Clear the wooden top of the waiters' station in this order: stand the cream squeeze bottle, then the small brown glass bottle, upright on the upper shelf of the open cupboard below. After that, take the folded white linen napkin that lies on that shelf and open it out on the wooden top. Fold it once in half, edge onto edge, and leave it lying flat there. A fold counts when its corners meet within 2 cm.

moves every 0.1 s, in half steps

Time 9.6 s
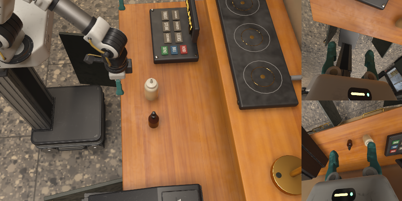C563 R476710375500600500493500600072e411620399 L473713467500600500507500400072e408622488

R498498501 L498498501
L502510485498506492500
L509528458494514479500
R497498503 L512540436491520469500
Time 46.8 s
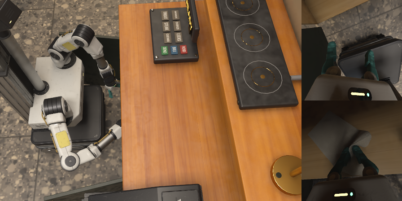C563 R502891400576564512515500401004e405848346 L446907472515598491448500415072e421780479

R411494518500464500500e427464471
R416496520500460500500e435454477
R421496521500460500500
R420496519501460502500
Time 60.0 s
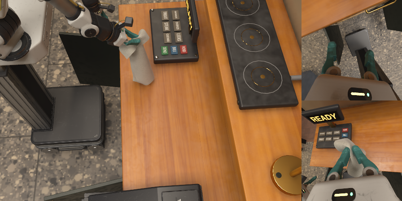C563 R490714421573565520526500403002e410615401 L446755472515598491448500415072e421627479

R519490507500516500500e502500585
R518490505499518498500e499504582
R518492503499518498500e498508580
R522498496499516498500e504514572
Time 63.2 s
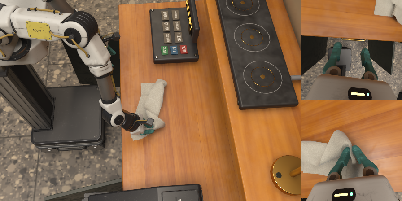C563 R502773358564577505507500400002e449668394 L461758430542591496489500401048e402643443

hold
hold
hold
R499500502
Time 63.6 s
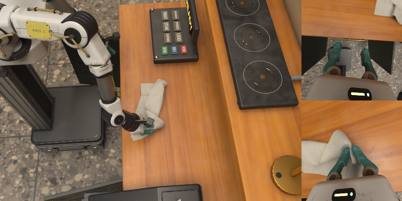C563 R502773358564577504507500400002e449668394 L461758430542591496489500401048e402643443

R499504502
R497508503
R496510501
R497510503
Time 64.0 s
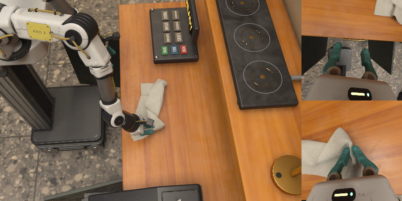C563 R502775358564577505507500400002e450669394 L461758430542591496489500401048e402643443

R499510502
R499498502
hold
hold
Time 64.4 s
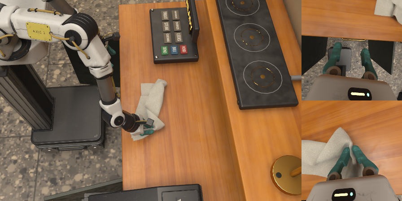C563 R502775358564577505507500400002e449669394 L461758430542591496489500401048e402643443

hold
hold
hold
R499500502
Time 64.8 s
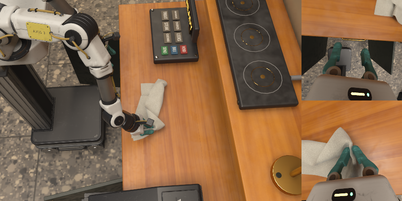C563 R502775358564577504507500400002e449669394 L461758430542591496489500401048e402643443

R498502501500500500511
R498502494
R499502488499500502525
R499502484498500501500
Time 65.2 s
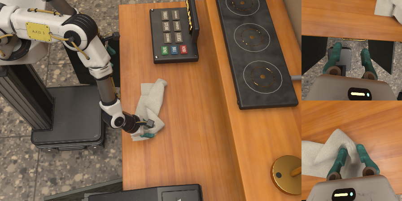C563 R502775356564577504507500400027e449669393 L461758430542591496489500401048e402643443

R499504484500500500518
R499504482
R499506484501500502516
R497506484
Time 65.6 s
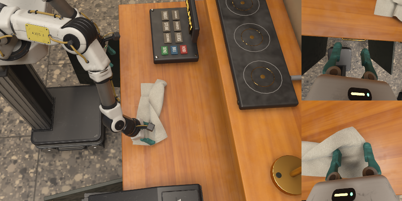C563 R503775353564577504507500400056e449670391 L461758430542591496489500401048e402643443

R497504484500500500500
R497504488
R496500495501500502500
R496484499
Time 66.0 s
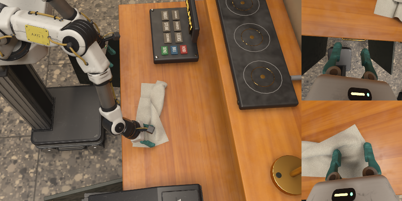C563 R503775351564577505507500400056e449671389 L461758430542591496489500401048e402643443

R495462504499502502490
R482432524500502500490
R469416544500500500493e483406522
R474438539e484432511
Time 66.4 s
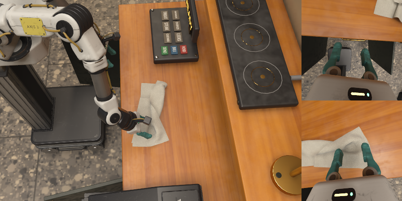C563 R500764355563577504506500400046e447658393 L461758430542591496489500401048e402643443

hold
hold
hold
hold
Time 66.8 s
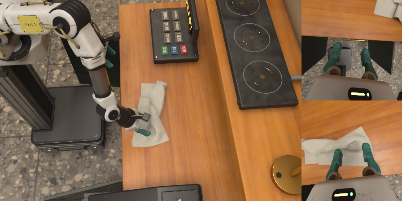C563 R499761356563577504507500400049e446655393 L461758430542591496489500401048e402643443

R497494503
hold
hold
hold
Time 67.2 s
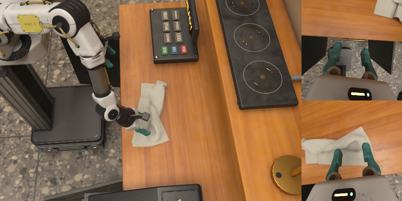C563 R498761357563577504507500400049e446654393 L461758430542591496489500401048e402643443

hold
R474480510498500513485 L533508476500498500482
R447460520497500526500 L565516452500494500500
R436450525497500534500 L583518440500494500500
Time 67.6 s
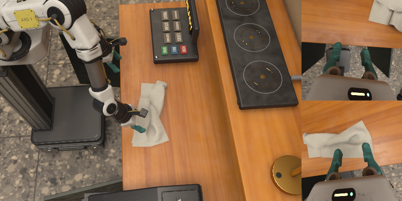C563 R492756359554584503507500400049e444649395 L469761423542591497491501400048e406647443

R438454522497500534500 L584518438498494499500
R458470514499500523500 L584520438498494499500
R481488508 L583520440498494499500
L579522442498494499500
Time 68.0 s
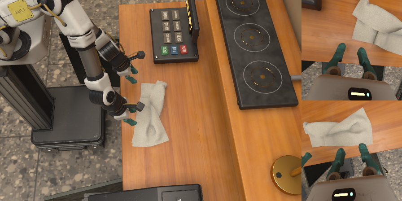C563 R485751361543590502506500400034e440640399 L487765411542591499496501400030e416662443

L572526448498494499500
L553536466
L533542484
L515530496
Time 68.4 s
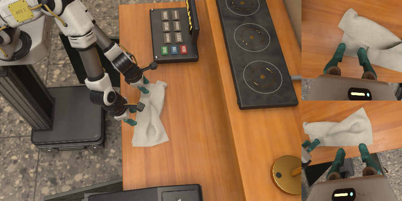C563 R486751361543590503507500400034e440640399 L497773404542591500498500400030e423683447

hold
hold
hold
hold
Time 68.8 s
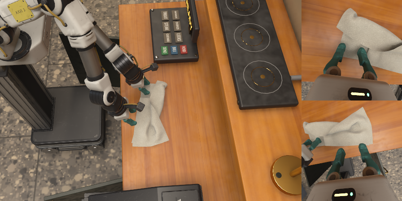C563 R485751361543590503507500400034e440640399 L498774404542591499498500400030e423686448

hold
hold
R497498505
hold
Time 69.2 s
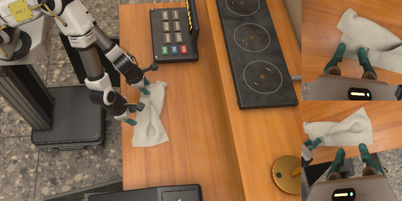C563 R485751361543590503507500400034e440640399 L498774404542591499498500400030e423686448

hold
hold
R501508518500504500512 L484482530
R506520536500510500500 L467464560500500500504
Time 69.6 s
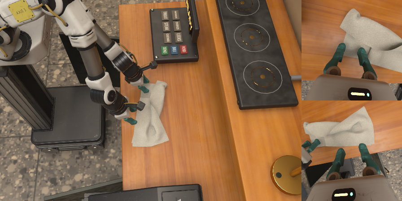C563 R486753363543590502505500400035e440640400 L496772407542591499498500400030e423682447

R508526548500512500500 L454456576500508500500
R510530555501512502500 L446464580502518499500
R515534564500510500500e518526539 L440474580502526499500
R520540575500508500500 L437480577500532500500
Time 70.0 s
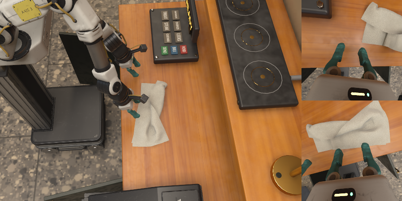C563 R489760375542591499497500400046e443644405 L485766423542590493485500401034e420658447

R523542585 L450488556501526502500
R525546591 L471494529501514502500
R521548571
R511550538
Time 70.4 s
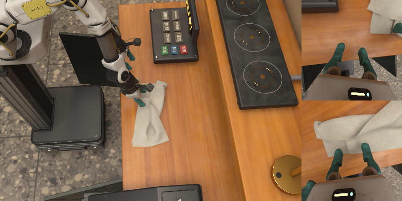C563 R494770390542591498496500400046e446651415 L480765428541591489475500403034e420651450

R504536513
R499516502
hold
hold
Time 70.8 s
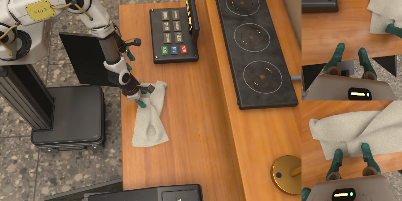C563 R494773391542591499496500400046e448656417 L480765428541591490476500403034e420651450

R497498503
hold
hold
hold
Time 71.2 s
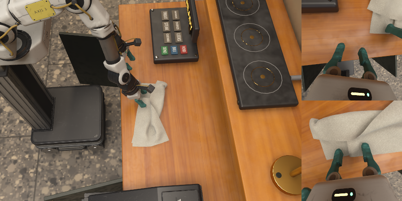C563 R494774391542591499496500400046e448656417 L480765428541591490476500403034e420651450

hold
R498496501
R498496499
hold
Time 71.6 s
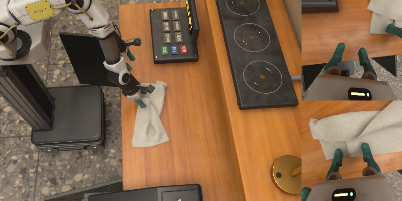C563 R494773391542591499496500400046e448656417 L480765428541591490476500403034e420651450

hold
hold
R497500503
R497504503
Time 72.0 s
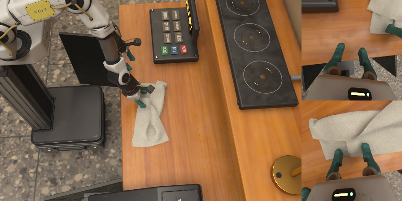C563 R494774391542591499496500400046e448656417 L480765428541591490476500403034e420651450

R499508502
R499510502
R498510501
R498508501
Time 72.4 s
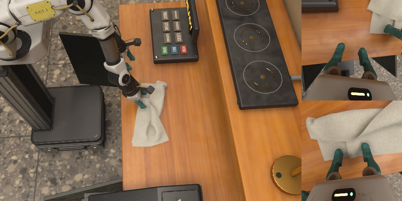C563 R494775391542591498496500400046e448658417 L480765428541591490476500403034e420651450

R499498502
hold
R500498500
hold
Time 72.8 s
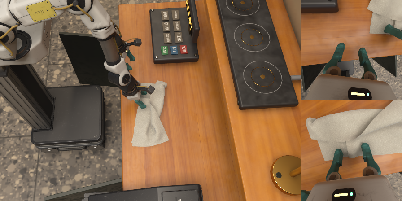C563 R494775391542591498496500400046e448658417 L481765428541591490476500403034e420651450

hold
hold
hold
R499496502500500500490
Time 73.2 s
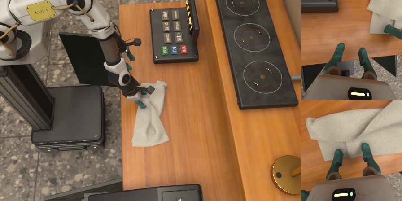C563 R494775391542591499496500400046e448658417 L480765428541591490476500403034e420651450

R499494502500500500490
R496496501501500502470
R496496501500500500500
R499498502499500498468
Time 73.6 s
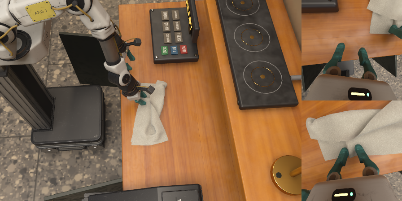C563 R494775391542591499496500400012e448657417 L480765428541591490476500403034e420651450

R499498502
R499498502499500502500
R498498501500500500500
R498496501
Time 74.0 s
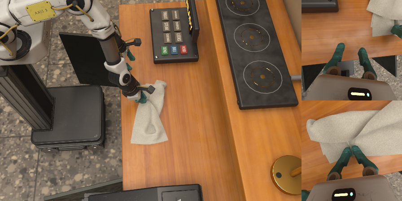C563 R494775391542591499496500400001e448657417 L480765428541591490476500403034e420651450

R497492503
R499482502
R503464503
R507452502
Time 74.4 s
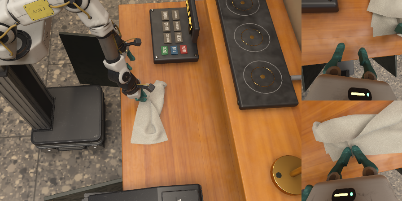C563 R495770391542591499496500400001e447654416 L480765428541591490476500403034e420651450

R507462502
hold
R498496501
hold
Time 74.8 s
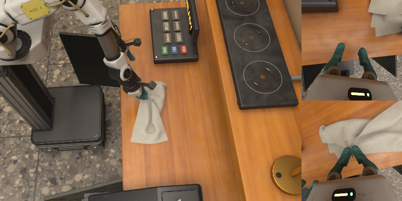C563 R496767391542591499496500400001e446650414 L480765428541591490476500403034e420651450

hold
hold
hold
hold
